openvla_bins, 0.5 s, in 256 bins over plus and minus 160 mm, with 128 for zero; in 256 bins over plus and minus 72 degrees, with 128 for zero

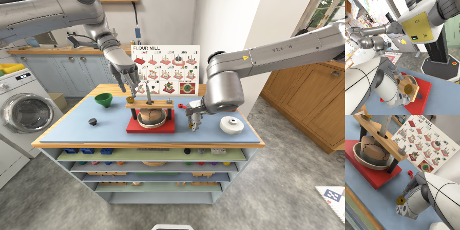R 83 44 486, 0 78 63, -24 -61 75, 12, tips 15 31 134, 16 72 136, 7 47 73, -11 45 65. L -169 -89 438, 1 77 63, -81 -36 45, 27, tips 14 -21 134, 16 -81 136, 7 -47 80, -11 -43 71. Camera 381, 0 -77 -63

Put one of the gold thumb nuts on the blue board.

127 133 132 128 128 128 0 128 128 128 128 128 128 128 128 128 128 128 128 128 128 128 128 128 128 67 128 128 128 128 128 128 128 128 128 128 128 128
